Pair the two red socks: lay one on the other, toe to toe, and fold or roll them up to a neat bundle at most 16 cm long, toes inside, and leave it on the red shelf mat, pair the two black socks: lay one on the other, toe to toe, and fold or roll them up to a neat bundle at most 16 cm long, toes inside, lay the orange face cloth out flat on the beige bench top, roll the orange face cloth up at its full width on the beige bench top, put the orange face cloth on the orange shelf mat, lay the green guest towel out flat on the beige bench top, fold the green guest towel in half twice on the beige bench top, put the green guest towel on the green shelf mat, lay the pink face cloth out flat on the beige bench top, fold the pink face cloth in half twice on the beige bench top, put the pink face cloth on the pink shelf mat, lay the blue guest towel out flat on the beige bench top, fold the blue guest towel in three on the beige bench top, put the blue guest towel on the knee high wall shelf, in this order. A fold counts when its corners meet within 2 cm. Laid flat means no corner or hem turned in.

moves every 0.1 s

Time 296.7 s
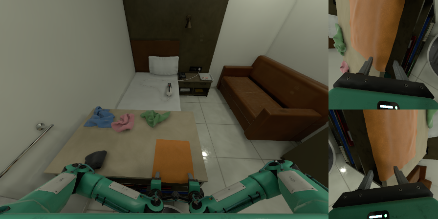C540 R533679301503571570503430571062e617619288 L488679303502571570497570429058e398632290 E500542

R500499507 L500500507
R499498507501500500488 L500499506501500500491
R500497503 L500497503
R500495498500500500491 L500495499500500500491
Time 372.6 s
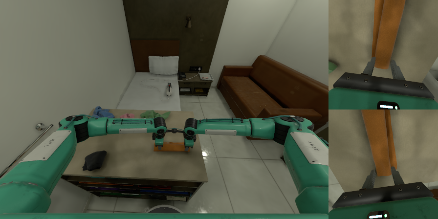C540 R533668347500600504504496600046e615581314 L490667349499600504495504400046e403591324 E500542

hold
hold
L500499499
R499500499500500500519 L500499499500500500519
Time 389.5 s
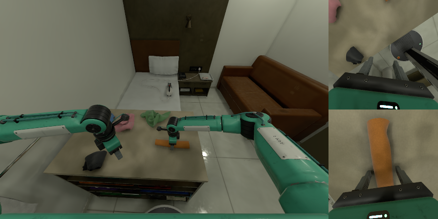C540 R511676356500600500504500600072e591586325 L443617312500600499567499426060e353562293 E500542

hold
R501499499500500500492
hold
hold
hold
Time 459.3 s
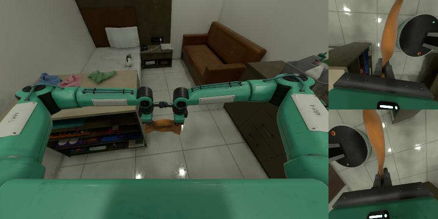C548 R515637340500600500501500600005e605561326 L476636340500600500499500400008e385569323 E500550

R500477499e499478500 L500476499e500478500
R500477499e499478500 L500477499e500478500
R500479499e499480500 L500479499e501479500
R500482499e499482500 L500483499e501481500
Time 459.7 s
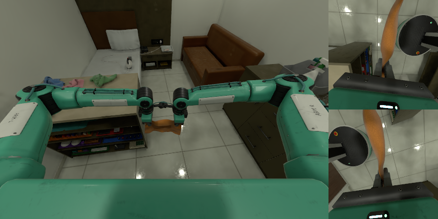C548 R515637339500600500501500600005e605561326 L476637340500600500499500400008e385570323 E500550

R500486499e499486500 L500487499e501486500
R500490499e499491500 L500490499e500491500
R500494499e499495500 L500493499e500495501
hold
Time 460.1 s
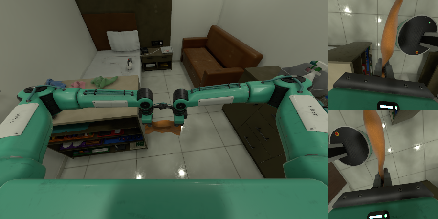C548 R515639339500600500501500600005e605562326 L476638340500600500499500400008e385570323 E500550

hold
hold
hold
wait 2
B502502501
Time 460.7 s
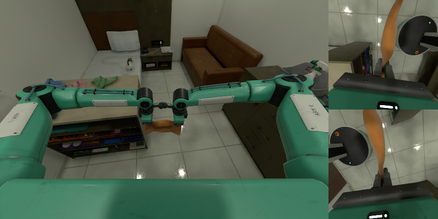C548 R515638339500600500501500600005e605561326 L476637340500600500499500400008e385570323 E500550

B506507502
B512514503
L498500501 B518520504
B523526505
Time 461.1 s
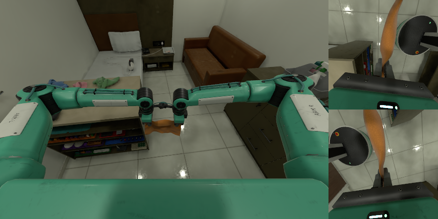C548 R515638340500600500501500600005e604561327 L475637341500600500499500400008e384570324 E500550

B527531506
B532536507
B536540508
B539544508
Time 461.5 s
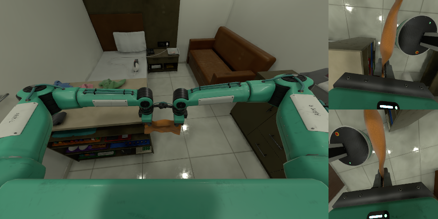C548 R515638340500600500501500600005e604561326 L476637341500600500499500400008e385570324 E500550

R499499500 B541547509
B544550510
B546552511
B547554511
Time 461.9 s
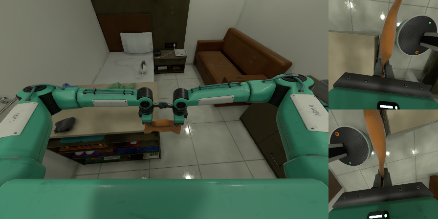C548 R515638340500600500501500600005e605561326 L476637341500600500499500400008e385570323 E500550

B547554510
B546553510
B545552511
B544550510
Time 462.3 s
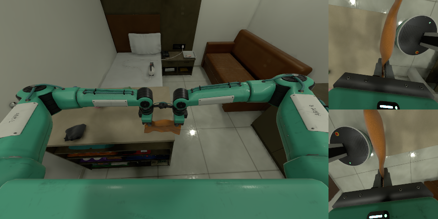C548 R516638339500600500501500600005e605561326 L476638340500600500499500400008e385570323 E500550

B542547509
B539544509
B535540508
B531535507
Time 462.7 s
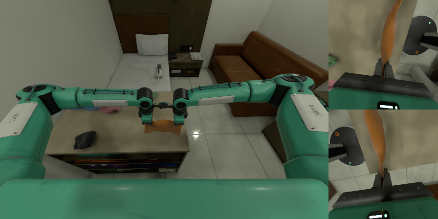C549 R516638339500600500501500600005e605561325 L476638340500600500499500400008e386570323 E500550

B527531506
B522525505
B517519504
B512513503
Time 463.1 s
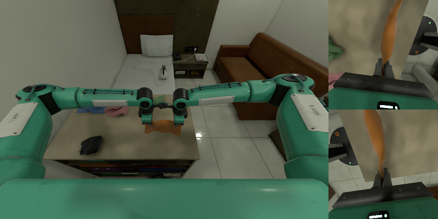C549 R516638339500600500501500600005e606561325 L476638340500600500499500400008e386570323 E500550

B506508501
hold
hold
hold
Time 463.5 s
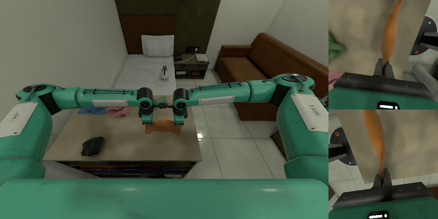C548 R516638339500600500501500600005e605561326 L476637340500600500499500400008e385570323 E500550

hold
hold
hold
hold
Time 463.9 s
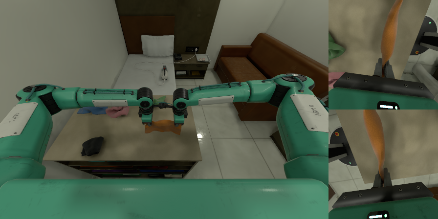C548 R516638340500600500501500600005e605561326 L476638340500600500499500400008e385570323 E500550

hold
hold
hold
E500491
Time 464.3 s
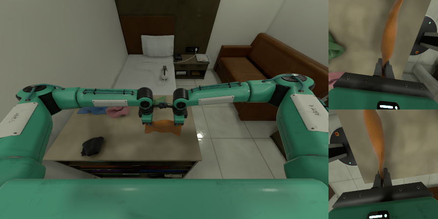C548 R515638340500600500501500600005e605561326 L476637340500600500499500400008e385570323 E500550

E500476
E500465
E500470
hold
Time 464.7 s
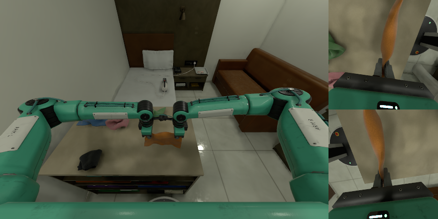C542 R515640338500600500501500600005e605563324 L476639339500600500499500400008e385572322 E500544

hold
hold
hold
hold
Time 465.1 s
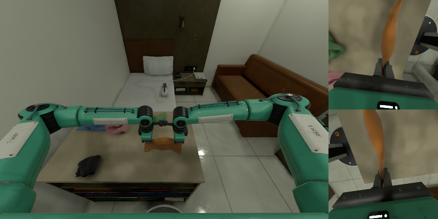C541 R515640338500600500501500600005e605563324 L476640338500600500499500400008e385572321 E500542

hold
hold
R500510492 L500510491
R500521486 L500521484
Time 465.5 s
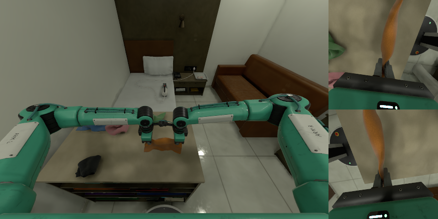C540 R515642336500600500501500600005e605564324 L476641337500600500499500400008e385573321 E500542

R500527486 L500527484
R501528490 L500527490
R501528499 L500528498
R500527506 L500528506
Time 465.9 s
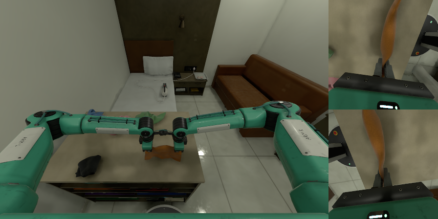C540 R516654333500600500501500600005e604572323 L476654333500600500499500400008e386580320 E500542

R500524512 L499525511
R500520516e493508502 L500520514
R500516516e493505502 L500516516e507504502
R501513516 L500514516
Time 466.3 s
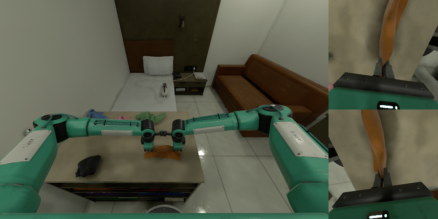C541 R516664339500600500501500600005e601576324 L476663339500600500499500400008e388584320 E500542

R501513516 L500513516
R500513516 L500513516
R500512518 L500512519
R500511520 L500511520
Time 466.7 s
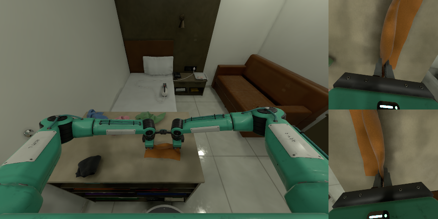C540 R516669346500600500501500600005e599580324 L476669346500600500499500400008e391587320 E500542

R500510520 L500510519
R500509518 L500509518
R500507516 L500507516
R500504514 L500504514
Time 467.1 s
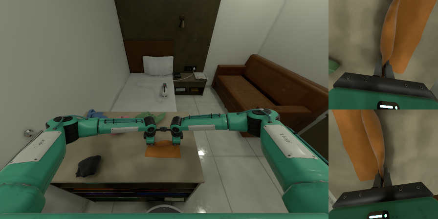C541 R516674355500600500501500600005e596582325 L476674355500600500499500400008e395589321 E500542

R500502512 L500502513
R500502510 L501502511
R500501506 L501501506
hold
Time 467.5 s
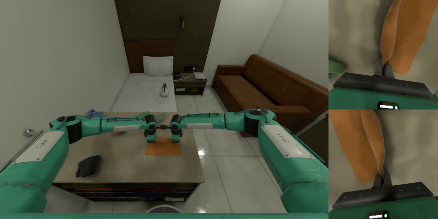C541 R516675360500600500501500600005e594583325 L476676360500600500499500400008e397589322 E500542

hold
R500500499
hold
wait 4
R501499498507500500500e502496501 L499498498508499500500
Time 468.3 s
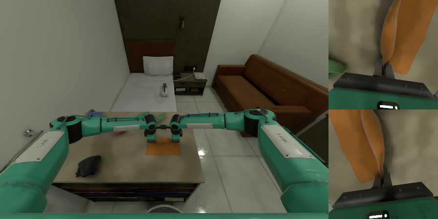C541 R516675360500600501501499600005e594583325 L476675360500600501499501400008e397589322 E500542

R501499497514500500500 L499498496515499500500e491496498
R501498496518500500500 L499497495517500500500
R501498496518500500500 L499497496517500500500
R501498496517500500500 L499499496517500500500
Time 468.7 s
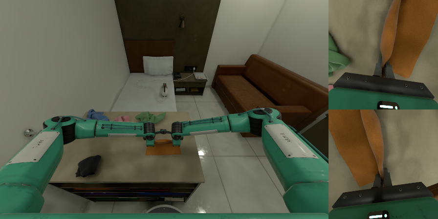C540 R516674359500597523501477597005e597581325 L475674359500597523500523403008e392588321 E500542

R501498496517500500500 L499498497517500500500
R501498496515500500500 L499498497515500500500
R500498496514500500500 L500498496513500500500
R500498496513500500500 L500499496512500500500
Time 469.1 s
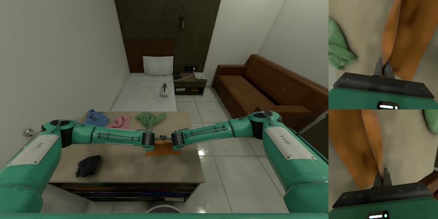C540 R516674358500589547501453589005e599584323 L475674358500589546500546411008e390591318 E500542

R501499496513500500500 L500499496513500500500
R501499496513500500500e498508498 L500499496513500500500
R500499496513500500500 L500499496513500500500
R500499496513500500500 L500499496513500500500
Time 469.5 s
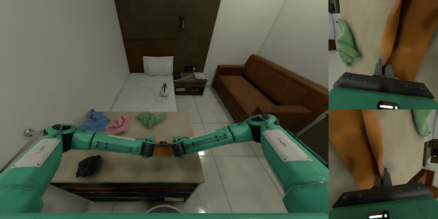C540 R516674356500578562501438578005e599587322 L475674356500578562500562422008e389595316 E500542

R500500496513500500500 L500500495513500501500e503509497
R500499496513500500500 L500499496513500500500e504509498
R500499495512500500500 L500499496512500500500
R500498497508500500500 L500499497507500500500
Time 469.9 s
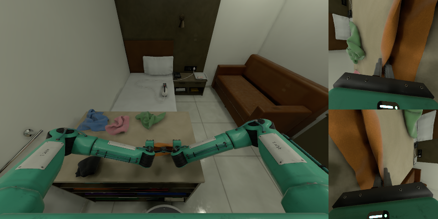C540 R516673355500566575501425566005e598593320 L475673355500566575500575434008e390599314 E500542

hold
hold
hold
hold
R500499498495500500515 L500499498495500500508
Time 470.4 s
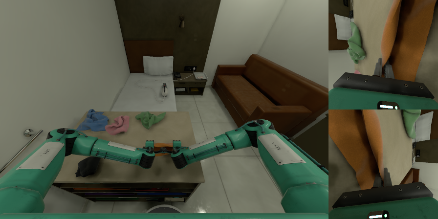C540 R516673355500566575501425566005e598593320 L475673355500566575500575434008e390600314 E500542

R500499498489500500508 L500500497490500500514
R500499498487500500500 L500499497487500500503
R500500497487500500505e501486505 L500501496486500500494
R501500497486500499500 L500500497486500500505
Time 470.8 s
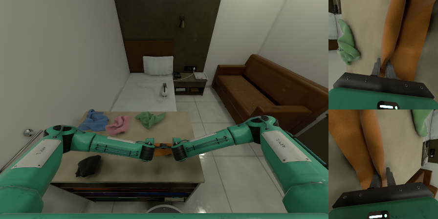C540 R516674354500579561501439579018e599589321 L475674354500579561500561421018e389596315 E500542

R500499497485500500504 L500499497486500500506
R500499497485500500500 L500499497485500500500
R500499496485500500507 L500500497485500500507
R500499496484500500500 L500499496484500500500e503487507
